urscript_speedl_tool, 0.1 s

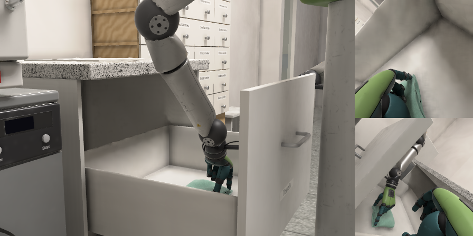R 305 196 1218, -52 81 -27, -65 -58 -49, 29, tips 15 16 124, 15 77 125, 6 43 74, -10 40 66, -21 39 60. L 125 401 1046, -9 100 0, -38 -4 -92, 66, tips 10 3 124, 22 -113 121, 7 -44 69, -9 -41 61, -22 -40 55. Camera 923, 0 17 99, 100 0 0

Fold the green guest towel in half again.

speedl(in_tool([0.000, 0.000, 0.000, 0.00, 0.00, 0.00]), a=5) # right
rq_move(178) # right
set_thumb([0.000, 0.000, 0.000]) # right
set_index([0.000, 0.000, 0.000]) # right
set_middle([0.000, 0.000, 0.000]) # right
set_ring([0.000, 0.000, 0.000]) # right
set_little([0.000, 0.000, 0.000]) # right
speedl(in_tool([0.000, 0.000, 0.000, 0.00, 0.00, 0.00]), a=5) # left
rq_move(83) # left
set_thumb([0.013, -0.052, 0.003]) # left
set_index([0.000, 0.000, 0.000]) # left
set_middle([0.000, 0.000, 0.000]) # left
set_ring([0.000, 0.000, 0.000]) # left
set_little([0.000, 0.000, 0.000]) # left
